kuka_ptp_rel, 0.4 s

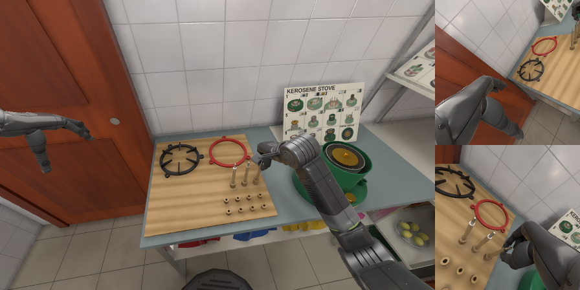R joints 30 22 -29 114 24 -90 21, 475 -121 136, 4 1 -100, 95 30 4, 2, tips 15 33 124, 16 56 126, 6 44 73, -10 40 65, -21 39 59. L joints -1 67 39 123 83 -96 7, 332 417 313, 1 0 -100, -97 26 -1, 96, tips 15 12 123, 21 -106 124, 4 -106 125, -13 -107 122, -28 -104 102. Torso joints 387. Base. Head 5 45. Camera 72 9 632, 70 6 -71, 9 -100 0

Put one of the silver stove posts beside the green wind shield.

R: PTP_REL {A1 3.62, A2 -0.23, A3 1.28, A4 1.29, A5 2.37, A6 -4.70, A7 0.23}
R: GRIP(0.4)
R: SET_middle({middle_x 0.0, middle_y 0.1, middle_z -2.6})
R: SET_ring({ring_x 0.0, ring_y 0.0, ring_z -2.6})
R: SET_little({little_x -0.3, little_y 0.1, little_z -2.6})
